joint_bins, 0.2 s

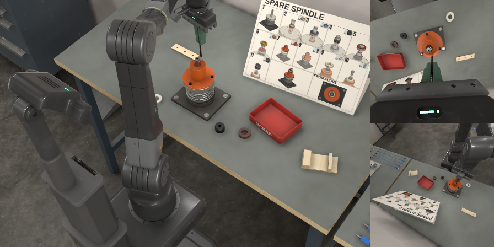R joints -25 19 75 0 85 34, 495 132 262, 0 0 -100, 15 99 0, 4. Torso joints 421. Base. Camera -405 -671 1349, 43 45 -78, 64 -77 -9

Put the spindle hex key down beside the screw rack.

119 131 130 128 123 68 0 128 128 128 128
